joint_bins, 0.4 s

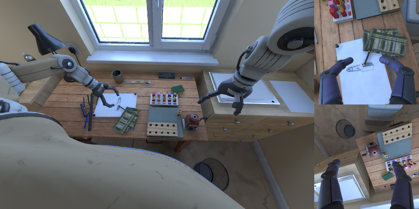R joints 109 11 -101 93 -82 18 81, 390 -123 298, 0 0 -100, 0 100 0, 126, tips 0 -74 146, 0 74 147. L joints 40 72 -57 82 -61 17 105, 343 426 117, 14 -48 -86, -98 -20 -5, 63, tips 0 39 139, 0 -40 142. Torso joints 571. Base. Camera 82 29 676, 50 20 -84, 37 -93 0

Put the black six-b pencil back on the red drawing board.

128 128 128 128 128 128 128 255 128 128 128 128 128 128 73 173 142 179 208 144 197 184 128 140 131 128 115 130 128 128 128 128
